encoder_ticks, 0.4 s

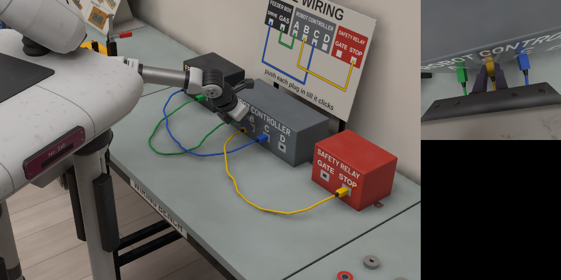R joints -47 99 99 103 107 51 -42, 862 -83 59, 53 -22 -82, -38 -92 0, 17. Torso joints 592. Base. Camera -581 -849 1049, 72 44 -54, 53 -85 0
1517,3172,3171,3217,3260,2632,1566,17,592,0,0,2048

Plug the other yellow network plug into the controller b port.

1515,3172,3171,3221,3262,2632,1564,40,592,0,0,2048
